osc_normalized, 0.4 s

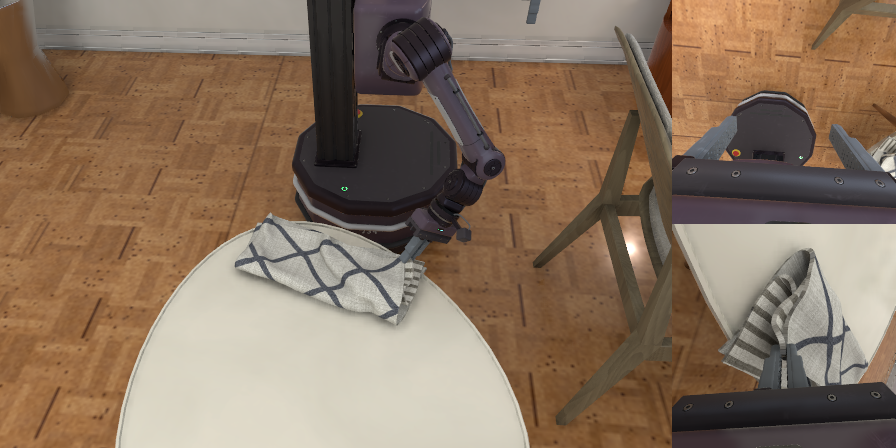R 110 -576 415, -52 -31 -79, -68 -41 61, 6. L 373 -49 765, 0 0 -100, 0 -100 0, 110. Camera 86 -1522 1489, -10 69 -71, 99 11 -3

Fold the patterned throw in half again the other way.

[0.012, 0.016, -0.014, -0.007, 0.005, -0.017, 0.87, -0.002, 0.001, 0.001, 0.000, 0.000, 0.000, -1.00]
